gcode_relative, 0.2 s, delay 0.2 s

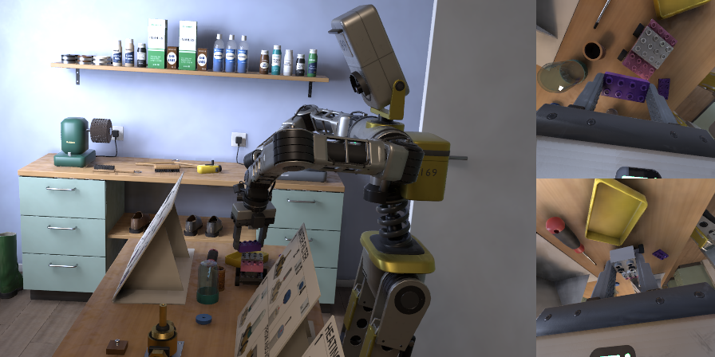R 376 -197 131, 0 53 -85, -100 1 0, 31. L 398 33 143, 9 -23 -97, -94 -34 -1, 63. Base. Camera 461 1596 706, -7 -97 -23, -100 5 6

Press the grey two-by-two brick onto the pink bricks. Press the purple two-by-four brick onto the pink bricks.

T1 G91 G1 X-0.1 Y1.2 Z0.0 A0.0 B0.0 C0.0 S0.3
T2 G91 G1 X-4.3 Y-8.0 Z-7.1 A0.1 B0.0 C-7.3 S52.6
